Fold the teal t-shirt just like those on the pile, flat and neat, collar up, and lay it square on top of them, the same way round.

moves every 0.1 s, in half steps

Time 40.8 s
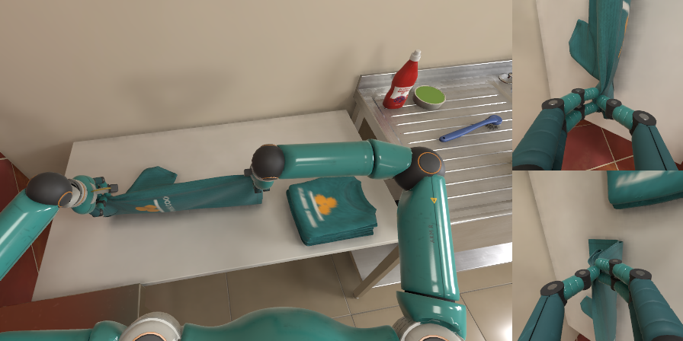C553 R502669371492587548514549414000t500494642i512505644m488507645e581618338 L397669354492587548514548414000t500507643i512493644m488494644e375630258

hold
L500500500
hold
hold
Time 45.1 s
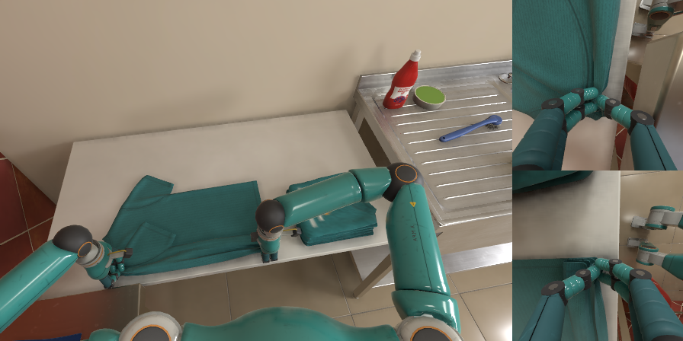C553 R508705332499600508515508401000t500495643i512505644m488507645e581636343 L404705316499600504516504401000t500506644i512492645m488493645e377631247

R500498500 L500502498476500498500t500479487m500518491
R500498500 L500498502470500497500
R502498498500500502500t500519488 L500498504469500495500t500479487
R501500494t500512493i500491496m500488495 L500498504471500495500t500486492i500512495m500511495
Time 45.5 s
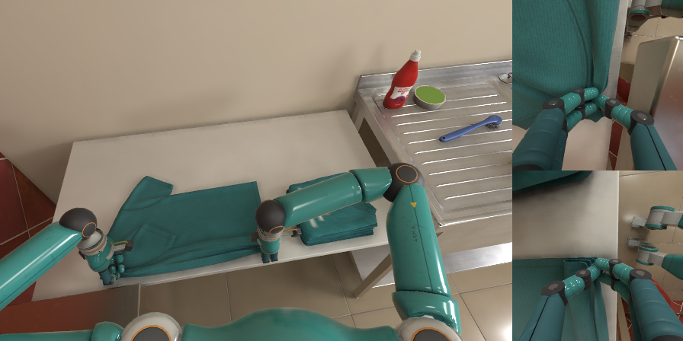C553 R508705332499600508516508402000t500495643i512505644m488507645e581636342 L404705316502599484515484403000t500506644i512493645m488494645e376629258

R501500490t500500499i500501500m500498499 L500498504478500496500t500498498i500502499m500501499
R501496486t500483502i500517502m500514501 L500496502486500497500t500515501i500486501m500485501
R501490486t500490503i500510502m500507501 L498494498492500499500t500508502i500493502m500492502
R501482490498500498500t500483503i500516502m500515502 L498486498t500516502i500484502m500484502
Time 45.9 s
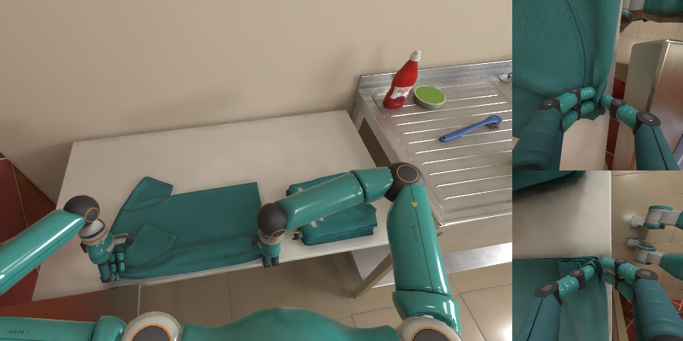C553 R508704329498600508515508402014t500484644i512515646m488515646e581636342 L404704316504596472515471405013t500516645i512486646m488486646e376628265

R499470494496500498500t500494501i500506501m500506501 L498474502t500506501i500494501m500494501
R498458502496500500500t500490500i500510500m500510500 L500460504504500502500t500511500i500488500m500488500
R501450510496500500500e505468493 L501450508510500503500e498510478
R500454518496500498500 L502452520512500503500i500494500m500494500
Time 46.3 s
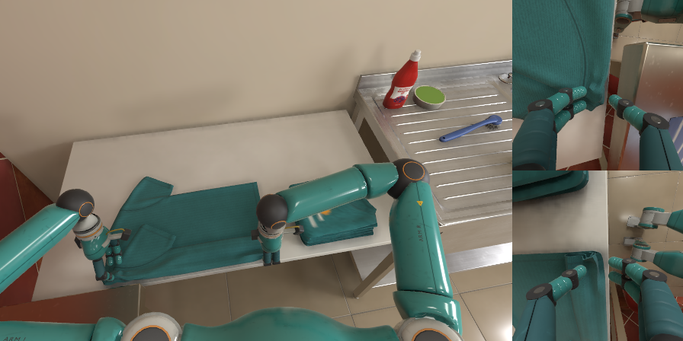C553 R508695329499600505515505401034t500474646i512525647m488525647e582631341 L404695317503597475515475404035t500527646i512474647m488474647e376629262

R496460524496500498500t500499500i500502500m500502500 L505460532510500501500
R495464531 L506462540508500501500
R495464535498500500500 L506462544510500501500
R496468539496500500500 L507464546512500503500
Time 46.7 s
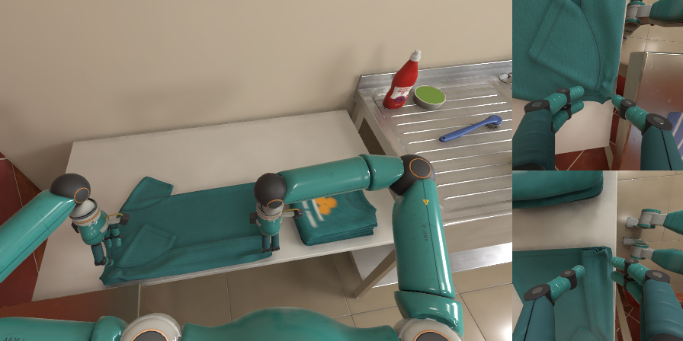C553 R507686336499600502516502401037t500472646i512526647m488526646e582627341 L405686325502599483515483403039t500529646i512472647m488472647e376628266

R496472543 L507470550512500503500
R495482549498500498500 L510482559510500501500
R493490555 L511492567508500501500
R492496559e484498502 L509496575508500501500
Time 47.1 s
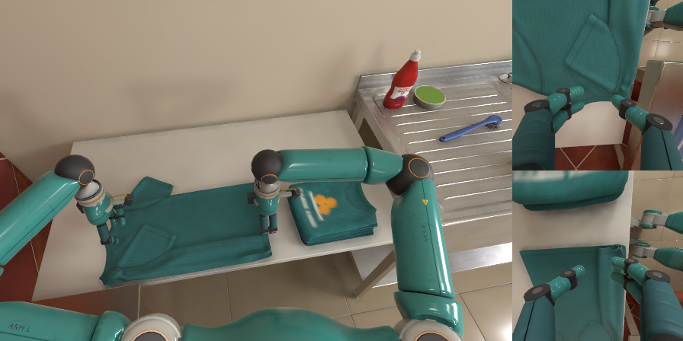C553 R506682346500600500516500401037t500473646i512526647m488526646e580627341 L407682338501600491516491402039t500529646i512472647m488472647e377626275

R490498563 L508498582508500501500
R488498565 L509498588506500501500
R490498565 L509498590506502501500
R490498565 L511496587508502501500
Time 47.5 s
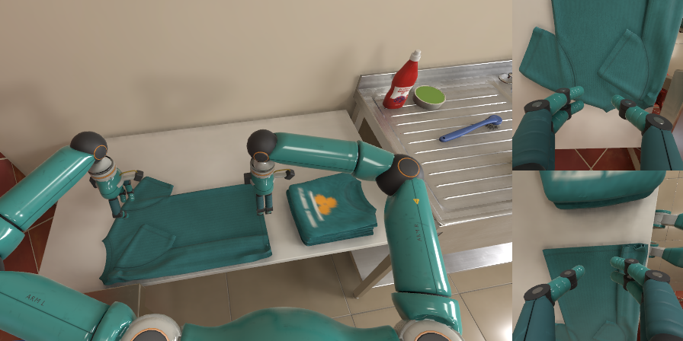C553 R504681361500600500516500401037t500473646i512526647m488526646e575628341 L408681358500600495515495401040t500529646i512472647m488472647e381623291

R490500563 L510496583506500501500
R490500561 L508496578506500501500e532490557
R490500559e468502499 L505498570506500501500
R491506553e468502499 L504506564
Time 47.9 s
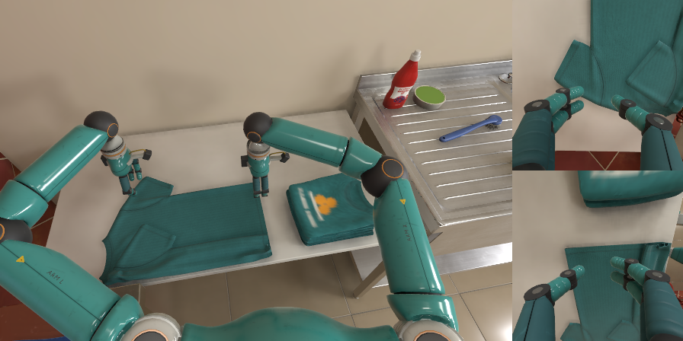C553 R501681375500600500516500401037t500473646i512526647m488526646e568629342 L410680375500600499515500401040t500529646i512472647m488472647e388622304

R491514547e470506499 L504518560
R492522541 L505528554
R494524537 L505532548
R495528535 L504534544
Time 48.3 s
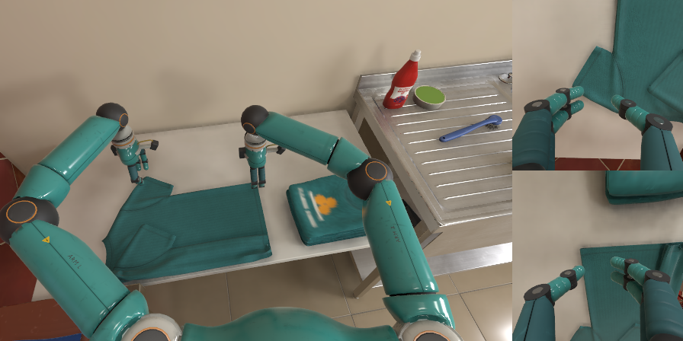C553 R500685384500600500516500401037t500473646i512526647m488526646e561632342 L411686387499600500515500401040t500529646i512472647m488472647e395624315

R495528533 L504534538
R498518520 L500522522
hold
L500500500
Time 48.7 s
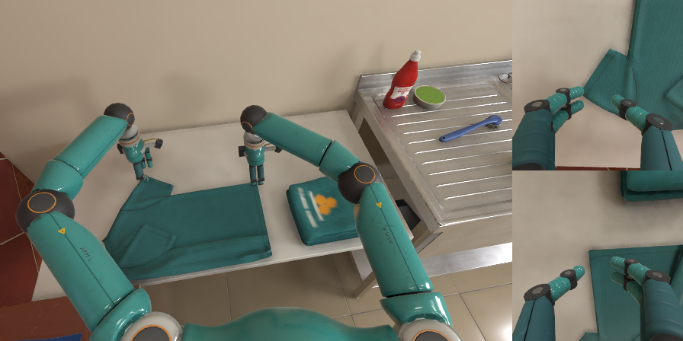C553 R499689389500600500516500401037t500473646i512526647m488526646e557635342 L411691393499600500515500401040t500529646i512472647m488472647e398627319

hold
R498502500t500501500i500499500 Lm500501500
R496510502m500499500 L498508504
R494518505 L497514508t500499500i500501500
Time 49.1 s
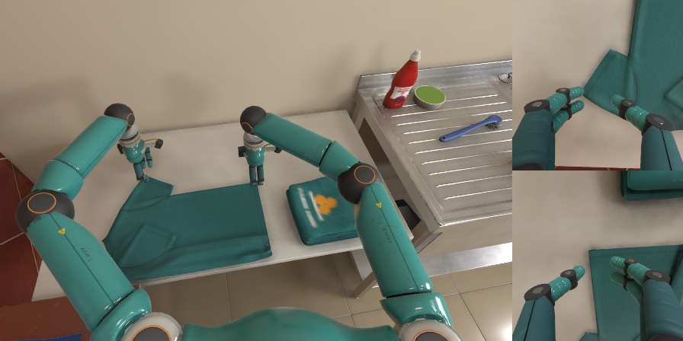C553 R499690389500600500516500401036t500473646i512526647m488526646e557635342 L411691393499600500515500401039t500529646i512472647m488473647e398627320

R492526505 L497520510t500496499i500503499m500503499
R492530505t500501500 L497524510t500497500i500503500m500502500
R494534503i500499500m500499500 L495530509t500496499i500503499m500504499
R494536503 L497532506t500499500i500501500m500501500
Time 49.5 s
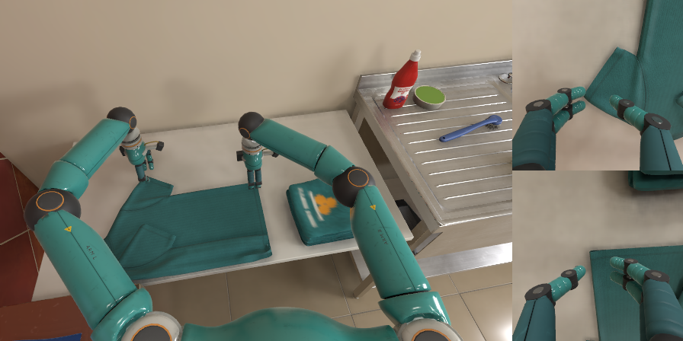C553 R497697390500600500516500401034t500474646i512525647m488525646e555639342 L410697395499600500515500401033t500525645i512475646m488475646e399630322

R496536502500500502500 L498530504
R500532500 L498528502
R502528500 L500524500
R500522500 L500522498e500502500
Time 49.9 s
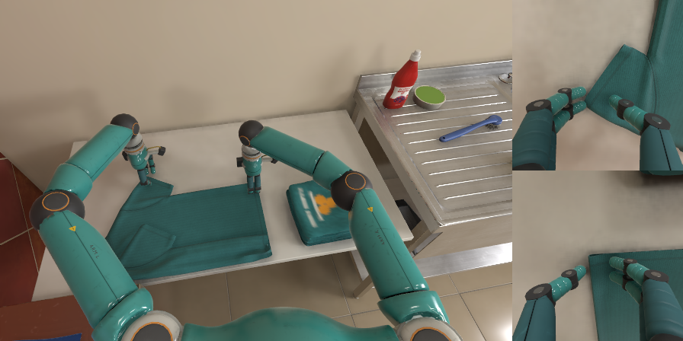C553 R497704390499600500516500401034t500474646i512525646m488525646e555643342 L410703396499600500515500401033t500525645i512475646m488476646e400633323

R500512500 L500512500
R500504500 L500504500
L500502500500498500500
hold
